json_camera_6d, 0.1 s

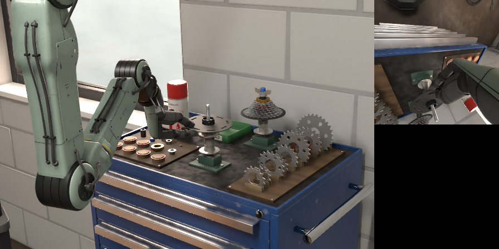R 8 11 1607, 84 16 52, -49 64 60, 0, tips 9 54 145, 31 59 150, 9 68 153, -14 52 67. Base. Camera 656, -5 -94 -33
{"arm": {"position": [0.008, 0.011, 1.607], "rotation": [0.229, 0.755, -0.615, -0.490, 0.635, 0.597], "gripper": 0.000, "thumb": [0.009, 0.054, 0.145], "index": [0.031, 0.059, 0.150], "middle": [0.009, 0.068, 0.153], "ring": [-0.014, 0.052, 0.067]}, "base": [0.000, 0.000, 0.000]}

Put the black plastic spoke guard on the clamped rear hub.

{"arm": {"position": [0.008, 0.015, 1.608], "rotation": [0.231, 0.754, -0.615, -0.489, 0.636, 0.597], "gripper": 0.000, "thumb": [0.017, 0.058, 0.145], "index": [0.030, 0.056, 0.149], "middle": [0.008, 0.061, 0.150], "ring": [-0.014, 0.052, 0.067]}, "base": [0.000, 0.000, 0.000]}
